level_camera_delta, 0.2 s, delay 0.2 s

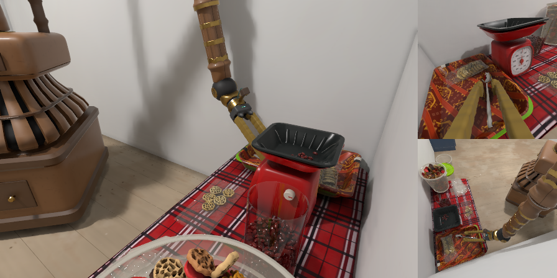R 206 387 662, 47 54 -70, -83 0 -56, 26. Camera 426, -1 43 90, 100 1 0

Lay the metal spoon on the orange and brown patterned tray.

R489457512501499501500
